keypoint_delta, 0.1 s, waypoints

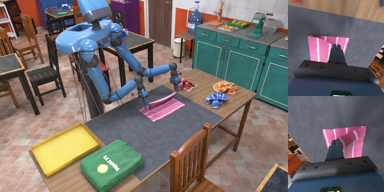R -15 1078 1471, 27 93 -26, -56 37 74, 2. L 264 1072 1675, 17 96 -23, 58 -28 -76, 2. Base. Camera 1981, -2 56 83, 100 3 0

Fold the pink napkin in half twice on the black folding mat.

R531522466481510515485503510 L529525464492505512497501505 B500500500
